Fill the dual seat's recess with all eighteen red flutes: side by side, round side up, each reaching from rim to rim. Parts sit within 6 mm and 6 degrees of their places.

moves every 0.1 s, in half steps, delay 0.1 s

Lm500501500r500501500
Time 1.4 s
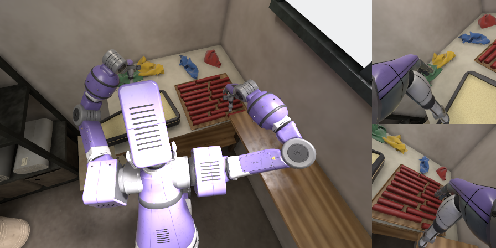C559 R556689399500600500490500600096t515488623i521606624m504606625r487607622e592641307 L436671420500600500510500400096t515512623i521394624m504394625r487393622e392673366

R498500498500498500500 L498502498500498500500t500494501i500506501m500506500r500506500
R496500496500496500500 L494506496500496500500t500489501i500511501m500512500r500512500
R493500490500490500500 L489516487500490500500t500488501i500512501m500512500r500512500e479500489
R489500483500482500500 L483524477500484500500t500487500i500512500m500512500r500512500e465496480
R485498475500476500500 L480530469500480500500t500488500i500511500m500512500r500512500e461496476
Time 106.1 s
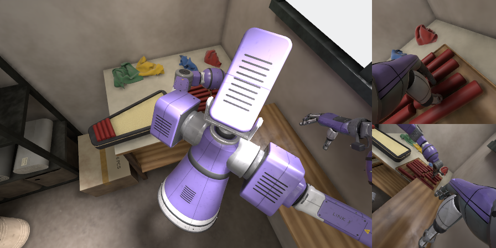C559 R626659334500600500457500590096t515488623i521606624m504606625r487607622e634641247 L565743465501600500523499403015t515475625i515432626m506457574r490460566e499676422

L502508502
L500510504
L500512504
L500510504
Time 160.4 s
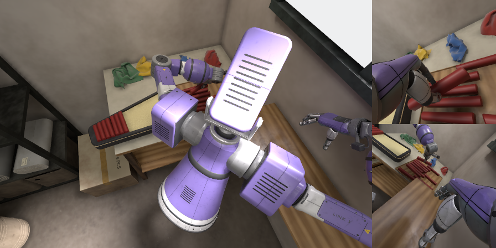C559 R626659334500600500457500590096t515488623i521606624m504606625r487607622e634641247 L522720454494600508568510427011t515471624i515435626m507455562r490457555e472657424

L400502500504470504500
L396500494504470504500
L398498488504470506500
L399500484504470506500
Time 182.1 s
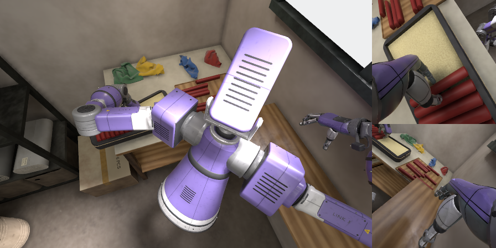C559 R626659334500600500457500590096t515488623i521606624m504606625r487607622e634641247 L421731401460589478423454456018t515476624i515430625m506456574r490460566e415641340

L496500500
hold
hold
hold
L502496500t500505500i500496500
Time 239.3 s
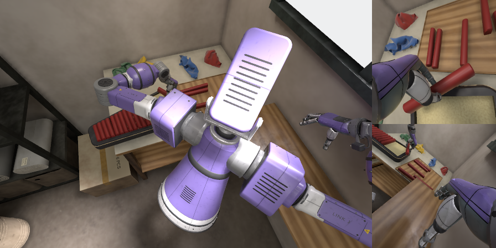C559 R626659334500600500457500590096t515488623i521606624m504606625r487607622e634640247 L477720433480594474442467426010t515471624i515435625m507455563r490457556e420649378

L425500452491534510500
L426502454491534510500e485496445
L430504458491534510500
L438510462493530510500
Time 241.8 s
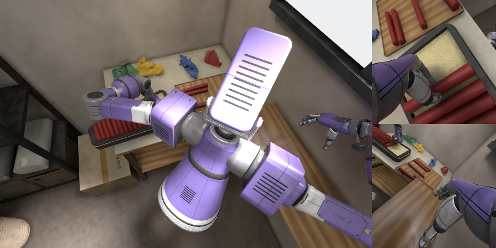C559 R626659334500600500457500590096t515488623i521606624m504606625r487607622e634641247 L448733415458588478422452459010t515471624i515435625m507455563r490457556e416647361

hold
Lt500494499i501506499
L500498500t500498500i500502500
L500494500t500501500i500499500
L500494500t500501500i500499500
L500494498t500502500i500498500
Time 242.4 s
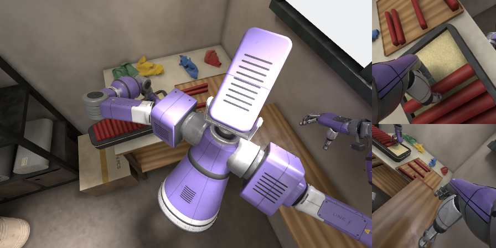C559 R626659334500600500457500590096t515488623i521606624m504606625r487607622e634641247 L448732415458588478422452459012t515472625i515434626m507455563r490457556e416647360

Lt500503500i500498500
Lt500504500i500497500m500501504r500501503
Lm500501506r500502506
Lm499500506r500502508
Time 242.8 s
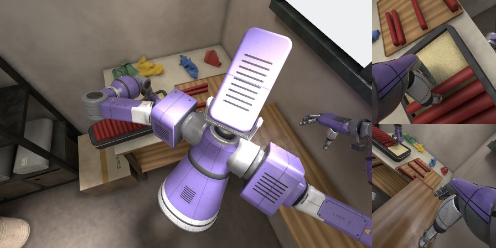C559 R626659334500600500457500590096t515488623i521606624m504606625r487607622e634641247 L448732415458588478422452459016t515475625i515432626m507456563r490458556e416646360

Lm499500506
Lm500500502r500500504
L498500498m500500502
L494498496m500500502
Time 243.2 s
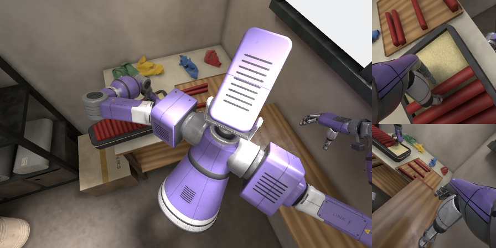C559 R626659334500600500457500590096t515488623i521606624m504606625r487607622e634641247 L448732415458588478422452459018t515476624i515430626m506457571r490460564e415646360

L490498493r500500501
L490500493m500500502e499504490
L490502495m500500502
L490502495
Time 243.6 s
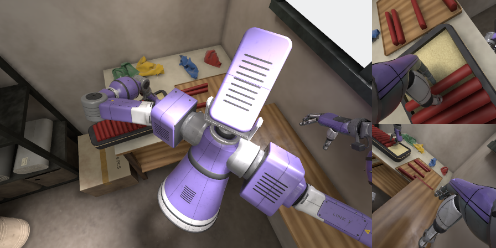C559 R626659334500600500457500590096t515488623i521606624m504606625r487607622e634640247 L446731414458588478422452459018t515476624i515430626m506457573r490460566e415647358

L490502495
L492500496
L494498498
hold
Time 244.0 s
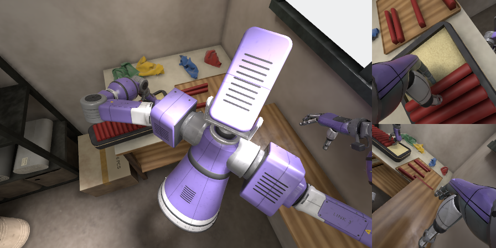C559 R626659334500600500457500590096t515488623i521606624m504606625r487607622e634640247 L444732413458588478422452459018t515476624i515430626m506457574r490460566e415646357

hold
hold
L502498500
L502494502
L504484502
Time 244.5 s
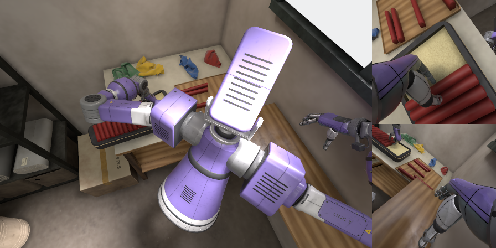C559 R626659334500600500457500590096t515488623i521606624m504606625r487607622e634640247 L444731413458588478422452459018t515476624i515430626m506457574r490460566e415646356

L506474504
L514466509
L523466515500496498500e502504508
L541474526502484496500
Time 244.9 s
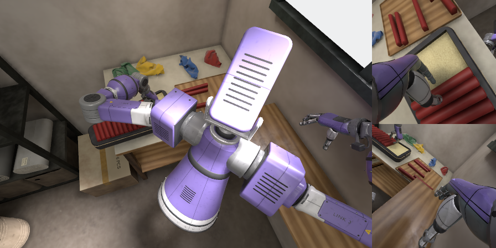C559 R626659334500600500457500590096t515488623i521606624m504606625r487607622e634640247 L446726414458588478422452459018t515476624i515430626m506457574r490460566e415645356

L556484537504474492500
L568492546507468490500
L571498548507466490500e509514553
Re500500500 L571498550509468490500
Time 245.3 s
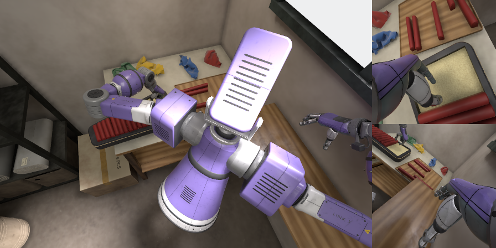C559 R626659334500600500457500590096t515488623i521606624m504606625r487607622e634640247 L460723423469591473430459441018t515476624i515430626m506457574r490460566e416648366

L571496552509468490500
L565498550508468492500
L563496552510468493500
L561498549510468493500
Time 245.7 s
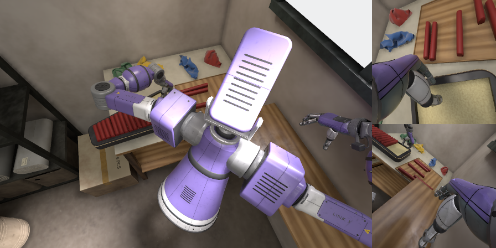C559 R626659334500600500457500590096t515488623i521606624m504606625r487607622e634641247 L475722434480594473444466424018t515476624i515430626m506457574r490460566e420649377

L561496547510466493500
L564496544510466495500
L564498542512468495500
L562500544512468495500
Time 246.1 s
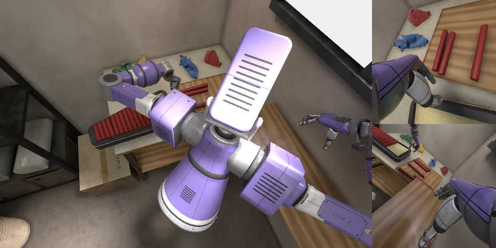C559 R626659334500600500457500590096t515488623i521606624m504606625r487607622e634641247 L487722442489596476460473412018t515476624i515430626m506457574r490460566e424649386

L562498544512466497500
L558496541512466497500
L550496535512468497500
L546496531512468499500
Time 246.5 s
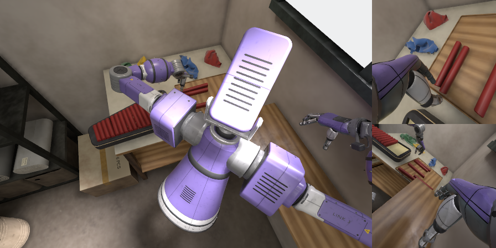C559 R626659334500600500457500590096t515488623i521606624m504606625r487607622e634641247 L499721451496598482481482403018t515476624i515430626m506457574r490460566e432649398

L544496529512468499500
L545498525512468499500
L545502519512466501500e551496547
L543502514512466503500
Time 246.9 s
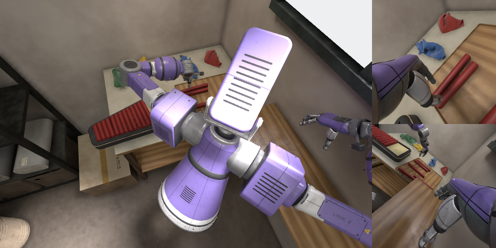C559 R626659334500600500457500590096t515488623i521606624m504606625r487607622e634641247 L509721457501599490504490401018t515476624i515430626m506457574r490460566e440650407

L539500512512468503500
L532508508510472503500
L526518505508476500500
L518532503504486500500
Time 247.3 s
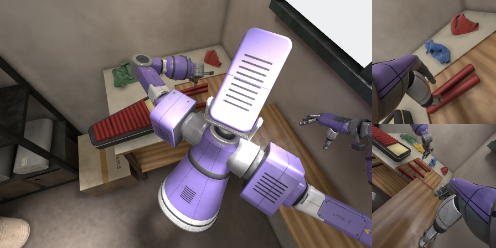C559 R626659334500600500457500590096t515488623i521606624m504606625r487607622e634641247 L516722460500600498526498403018t515476624i515430626m506457574r490460566e452650416

L510546501
L502550502
L500552502
L500548502
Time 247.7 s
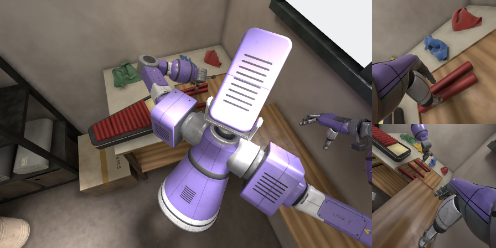C559 R626659334500600500457500590096t515488623i521606624m504606625r487607622e634641247 L518731460500600499530499405018t515476624i515430626m506457574r490460566e457653419

L502542500
L502532500
L500522498
L500512498
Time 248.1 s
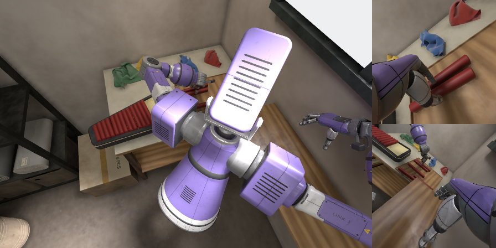C559 R626659334500600500457500590096t515488623i521606624m504606625r487607622e634641247 L518739460500600499530499405018t515476624i515430626m506457574r490460566e460656420

hold
L500500500
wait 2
L500504500
L500508500502500500500
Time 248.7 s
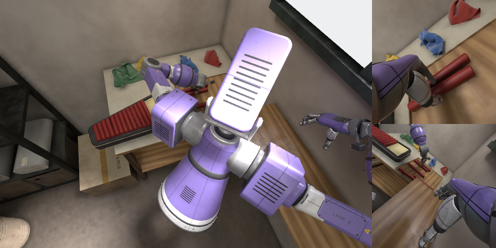C559 R626659334500600500457500590096t515488623i521606624m504606625r487607622e634641247 L518740460500600499530499404018t515476624i515430626m506457574r490460566e460657420

L498512498
L498514496502500502500e508500502
L500510494
L502504492
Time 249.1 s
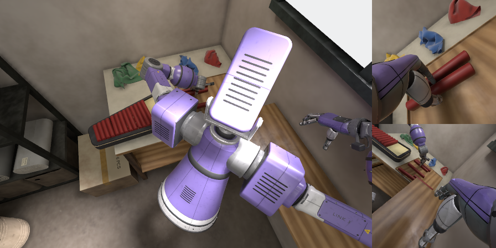C559 R626659334500600500457500590096t515488623i521606624m504606625r487607622e634641247 L518742460500600500530500404018t515476624i515430626m506457574r490460566e461657420

L503504488
L503504490
L502506494
L500506498
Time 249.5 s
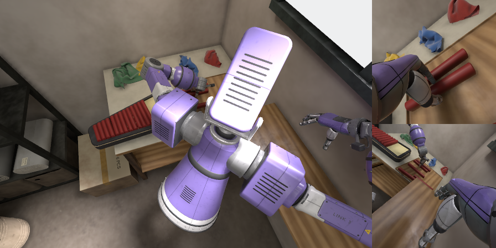C559 R626659334500600500457500590096t515488623i521606624m504606625r487607622e634640247 L519744458499600500530500404018t515476624i515430626m506457574r490460566e462658420

L500508502
L498510504
L498508504
L498506504
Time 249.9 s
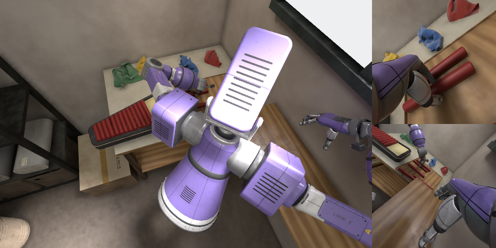C559 R626659334500600500457500590096t515488623i521606624m504606625r487607622e634640247 L518745458499600500530500404018t515476624i515430626m506457574r490460566e462658420

hold
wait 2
Lt500495500i500506500
hold
Lt500495500i500506500
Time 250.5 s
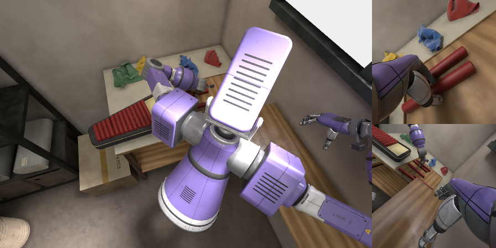C559 R626659334500600500457500590096t515488623i521606624m504606625r487607622e634640247 L518746458499600500529500404016t515475625i515431626m506457574r490460566e463658420

Lt500498500i500504500
Lt501496499i501506499r500500499
Lt501491498i502510497m500500497r500500497
hold
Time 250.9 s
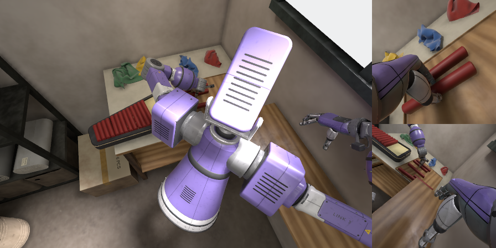C559 R626659334500600500457500590096t515488623i521606624m504606625r487607622e634640247 L518746458499600500530500404011t515472625i515435626m506457574r490460566e463658420

Lt500489497i501510497m500500497r500500497
Lm500500497r500500497
Lm500500497
Lt501490498m500500497r500500497
